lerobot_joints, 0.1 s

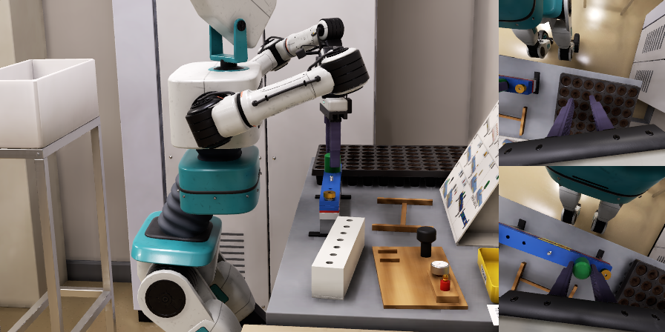R joints 111 8 -91 104 -69 86 -93, 326 38 120, 0 0 -100, -15 99 0, 40. L joints 117 70 -88 124 -67 107 -108, 329 292 172, 0 0 -100, -24 97 0, 38. Torso joints 273. Base. Camera 252 -1898 615, -7 96 -25, 100 7 -3
{"right_j1.pos": 111.2, "right_j2.pos": 7.5, "right_j3.pos": -91.1, "right_j4.pos": 104.3, "right_j5.pos": -69.0, "right_j6.pos": 86.5, "right_j7.pos": -92.8, "right_grip.pos": 31, "left_j1.pos": 116.7, "left_j2.pos": 69.5, "left_j3.pos": -87.7, "left_j4.pos": 124.1, "left_j5.pos": -66.5, "left_j6.pos": 106.9, "left_j7.pos": -108.0, "left_grip.pos": 30, "t1.pos": 273.3, "forward.pos": 0.0, "left.pos": 0.0, "turn_left.pos": 0.0}

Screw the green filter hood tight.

{"right_j1.pos": 114.8, "right_j2.pos": 7.0, "right_j3.pos": -94.5, "right_j4.pos": 104.1, "right_j5.pos": -66.3, "right_j6.pos": 83.4, "right_j7.pos": -65.0, "right_grip.pos": 27, "left_j1.pos": 116.7, "left_j2.pos": 69.7, "left_j3.pos": -87.7, "left_j4.pos": 124.1, "left_j5.pos": -66.6, "left_j6.pos": 106.8, "left_j7.pos": -108.1, "left_grip.pos": 30, "t1.pos": 273.7, "forward.pos": 0.1, "left.pos": 0.0, "turn_left.pos": 0.0}
